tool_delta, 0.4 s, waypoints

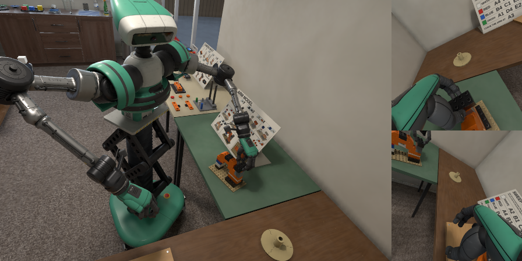R -106 696 440, 0 100 0, 99 0 -14, 49, tips 15 15 125, 23 79 125, 6 79 125, -10 40 66, -21 39 59. L 303 751 743, -11 99 -13, -59 5 81, 25, tips 15 -27 124, 24 -67 125, 7 -67 125, -10 -43 56, -22 -42 51. Base. Camera 884, 7 60 79, 99 -11 0

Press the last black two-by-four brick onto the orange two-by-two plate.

R499501501501501501501i500500500m500499500r500500500l500500500 L498502504499501500485t503471489i499513496m498515494r500501500l501502501 B500500500
